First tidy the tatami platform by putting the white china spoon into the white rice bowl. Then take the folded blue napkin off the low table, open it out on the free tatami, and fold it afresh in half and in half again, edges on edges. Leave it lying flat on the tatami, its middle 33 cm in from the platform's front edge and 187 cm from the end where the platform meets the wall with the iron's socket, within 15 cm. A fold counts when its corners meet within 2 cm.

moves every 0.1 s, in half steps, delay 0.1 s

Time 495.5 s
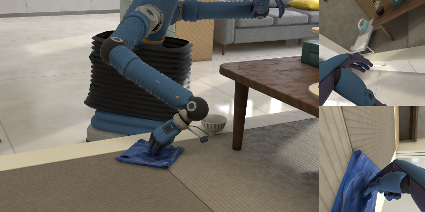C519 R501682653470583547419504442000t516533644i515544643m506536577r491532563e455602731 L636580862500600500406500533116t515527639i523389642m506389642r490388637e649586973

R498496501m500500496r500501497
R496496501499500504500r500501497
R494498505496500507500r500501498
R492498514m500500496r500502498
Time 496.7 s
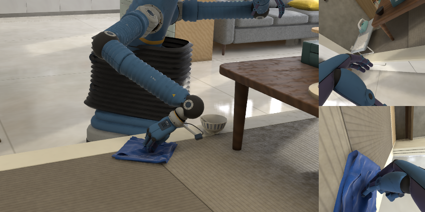C519 R496682662467583545419499441000t516534644i515544643m506537575r491536558e446596732 L636580862500600500406500533116t515527639i523389642m506389642r490388637e649586973

hold
Rm500500496
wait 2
R499496498499500498500
R499496489495500494500
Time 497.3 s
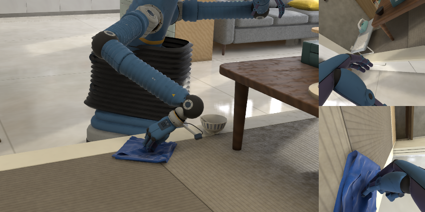C519 R496682662467583545419500442000t516534644i515544643m506537574r491536558e446596732 L636580862500600500406500533116t515527639i523389642m506389642r490388637e649586972

R499494477493500489500
R500494466490500484500
R499494462488502484500
R501492463486502483500
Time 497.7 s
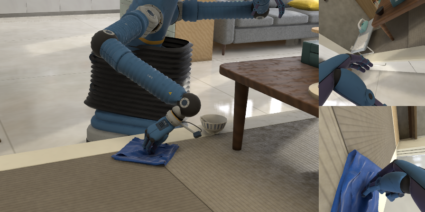C519 R497682656475588541419504442000t516534644i515544643m506537574r491536558e445595732 L636580862500600500406500533116t515527639i523389642m506389642r490388637e649586973

R501494463486500483500
R498494464486500485500
R498494464485500487500
R496494463485500489500
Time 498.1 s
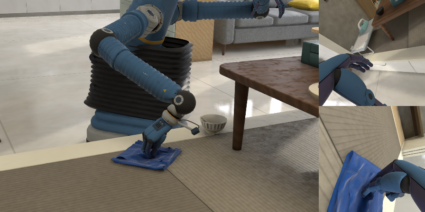C519 R497682648484593532419507442000t516534644i515544643m506537574r491536558e444593733 L636580862500600500406500533116t515527639i523389642m506389642r490388637e649586973

R496494463483502488500
R496494463483502488500
R496494463484502491500
R496494465484500491500
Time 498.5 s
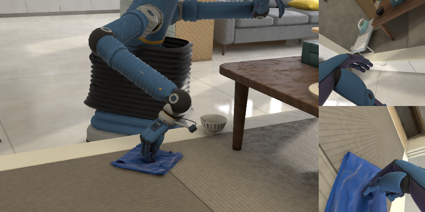C519 R497682639492597522419507442000t516534644i515544643m506537574r491536558e443592733 L636580862500600500406500533116t515527639i523389642m506389642r490388637e649586973

R497496474487500494500
R497494482491500495500
hold
hold
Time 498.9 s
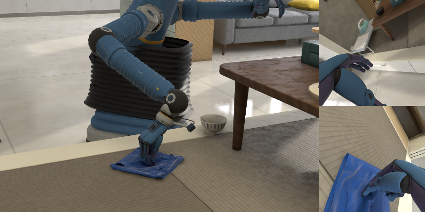C519 R497682633496599515419506441000t516534644i515544643m506537574r491536558e442592733 L636580862500600500406500533116t515527639i523389642m506389642r490388637e649586973

hold
hold
R499488502t499508499i501492496r500500501
R500478500500498500500t499500500i500502498m500499500r500498505
R501466496498488499500t499490501i500513499m500500502r500497509
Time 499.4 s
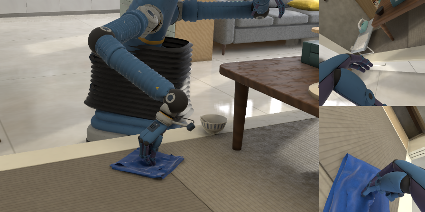C519 R497681633496599514419505441000t516534644i515545643m506537574r491536558e442592733 L636580862500600500406500533116t515527639i523389642m506389642r490388637e649586973

R504460493499476498500t499487501i500516500m500500503r500499508
R505470489499468496500m500500502r500499507
R505486489499464496500m500499502r500498504
R506498487497464495500i500502500r500498503e489502503
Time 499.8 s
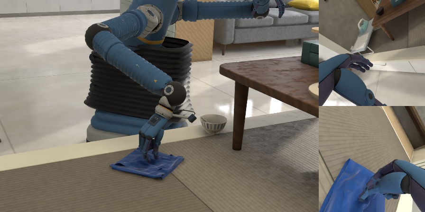C519 R498675631496599513431507428010t516523645i515561643m506535578r491533569e439588734 L636580862500600500406500533116t515527639i523389642m506389642r490388637e649586973

R506498487497464495500m501499502
R506496487497464495500
R503492489497462495500
R505494489498462493500
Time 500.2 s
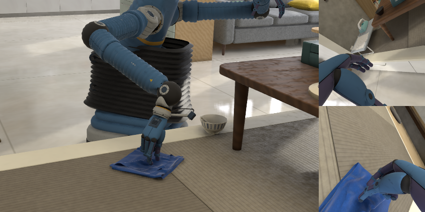C519 R500676628495599511453507412011t517522645i515562643m506534579r491531571e435587735 L637580862500600500406500533116t515527639i523389642m506389642r490388637e650586972

R506496487497464495500t498499499m500501502
R506498487497464495500
R505498489499464496500
R505496489499464496500
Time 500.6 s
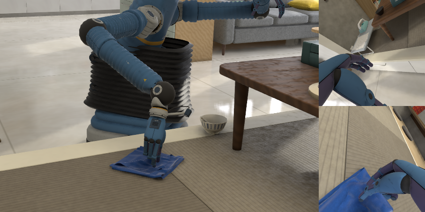C519 R501676625496600508479507402010t517523644i515562643m506534580r491531571e433584736 L636580862500600500406500533116t515527639i523389642m506389642r490388637e650586972

R506496487498462493500
R504496487498462493500
R504494487497464495500
R505496489497464495500
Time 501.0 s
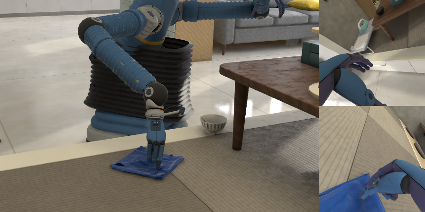C519 R502676622497600507507507400010t517523644i515562643m506534580r491531571e431583737 L636580862500600500406500533116t515527639i523389642m506389642r490388637e650586972

R503496489499466496500t499497499m500500502
R501494490499474496500
R504494495499482496500
R501494498499492498500t499497498
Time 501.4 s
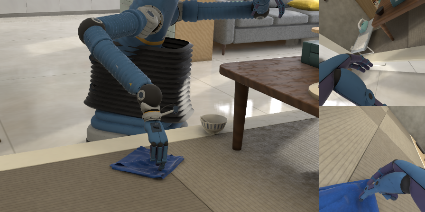C519 R503677619498600506528506404010t517523644i515562643m506534581r491531571e432583737 L636580862500600500406500533116t515527639i523389642m506389642r490388637e650586972

hold
hold
hold
R499500502
R499506502502500501500
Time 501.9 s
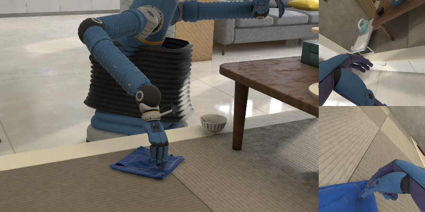C519 R503677619499600505530505405007t517526644i515562643m506534581r491531571e432584737 L636580862500600500406500533116t515527639i523389642m506389642r490388637e650586972

R501516502504500501500m499500501
R501522502506500502500
R499520502m500500501
R499510502502500501500t498494499
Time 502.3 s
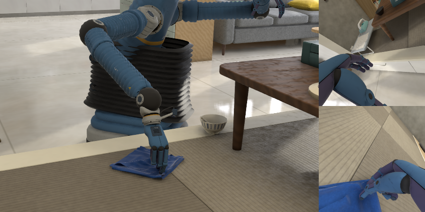C519 R504680619498600508530508405007t517526644i515562643m505534581r491531571e434585736 L636580862500600500406500533116t515527639i523389642m506389642r490388637e650586972

R499500504
R499500504m501500500
hold
Rt498496500m500500499
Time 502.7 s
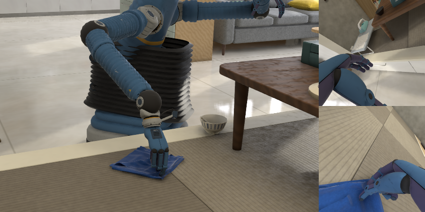C519 R504682619498600508530509405009t517524644i515562642m506534581r491531571e434586736 L636580862500600500406500533116t515527639i523389642m506389642r490388637e650586972

Rt497495500
Rt497493500i499503500
R496500505t497490500i499507500
R496498507t498487499i500512500
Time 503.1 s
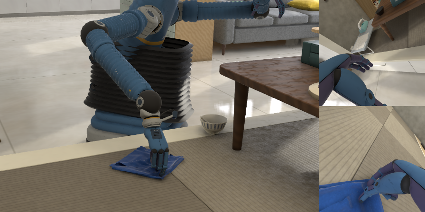C519 R504682619498600508530509405013t515520645i515562642m506533581r491531571e434586736 L636580862500600500406500533116t515527639i523389642m506389642r490388637e650586972

R495498509t498483498i500516500
R497498510498500499500t498483497i500519500
R497498510t500490499i500520500
R498498508498500499500t500494499i500520500
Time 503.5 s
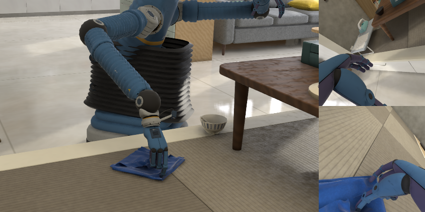C519 R503682621498600507530508405039t514502643i515579641m506534580r491531571e433585736 L636580862500600500406500533116t515527639i523389642m506389642r490388637e650586972

R500498508498500499500t501498500i500515500
R497500510e498514499
R497498510500500500500t500504501i500494501r500500499e500510500
R498498508500500500500t500514503i500480501m501500497r500501497e505508497
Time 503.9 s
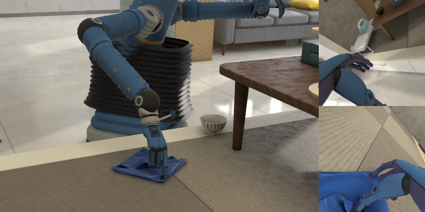C519 R503682622499600506530506405051t515499643i515595641m506534580r491531571e431584737 L637580862500600500406500533116t515527639i523389642m506389642r490388637e649586973

R495500509t500525503i501468497m501500496r500500496
R497498510500500500500t501530502i502468494m500500496r500500496
R497498510498500499500t500523501i501482496m500500496r500501496
R497500510t500514500i500495501m500500496r500501496
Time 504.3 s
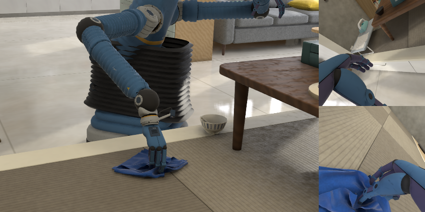C519 R502682623499600505530505405011t516522646i516559637m506536577r491532566e430583738 L637580862500600500406500533116t515527639i523389642m506389642r490388637e649586973

R497502510498500499500t499505499i499502503m500500496r500501497
R500502508t499502499i500503503m500500496r500501497
R500502508498500499500i500501502m500500496r500501497
R498500506t499500499r500501498
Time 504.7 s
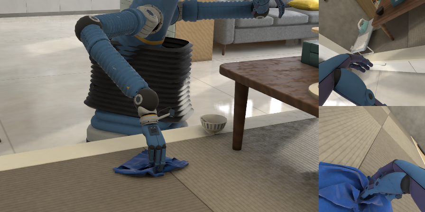C519 R502682624499600504530504405006t516528645i516559640m506538574r491533561e428582738 L636580862500600500406500533116t515527639i523389642m506389642r490388637e649586973

Ri499500501m501498498r500501500
Rm501497499r500500502
Rm501497501r500499504
Rt499500500m500497502r500498504
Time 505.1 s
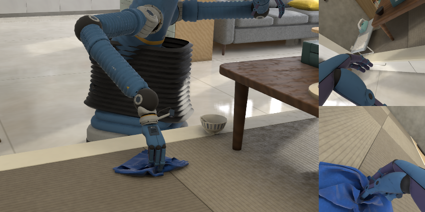C519 R502682625499600504530504405007t516527645i515560641m507538573r491534562e428581739 L636580862500600500406500533116t515527639i523389642m506389642r490388637e649586973

Ri504510501r500499503
Ri504511501
Ri505517504
Ri504517503
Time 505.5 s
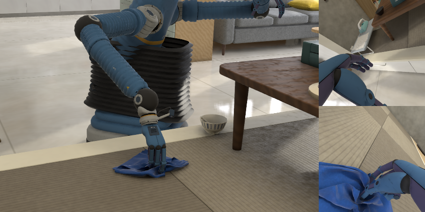C519 R502682625499600504530504405012t516526645i519569642m506537574r491533565e428581739 L636580862500600500406500533116t515527639i523389642m506389642r490388637e649586973

Ri503517502
Ri502515501
Ri501515500
Ri501514499
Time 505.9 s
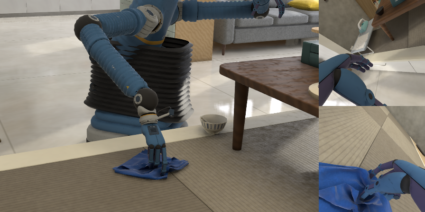C519 R502682625500600503530503405020t516526645i522584644m506537574r491533565e427581739 L636580862500600500406500533116t515527639i523389642m506389642r490388637e649586973

Ri501513499
Ri501511498
hold
hold
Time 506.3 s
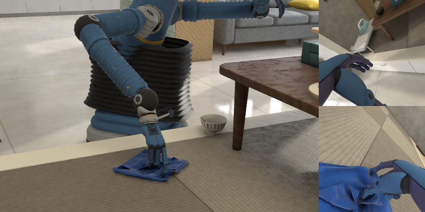C519 R501682625500600503530503405027t516526645i523599643m506537574r491533565e427581739 L636580862500600500406500533116t515527639i523389642m506389642r490388637e649586973

hold
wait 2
Ri500509500
hold
Ri500508499
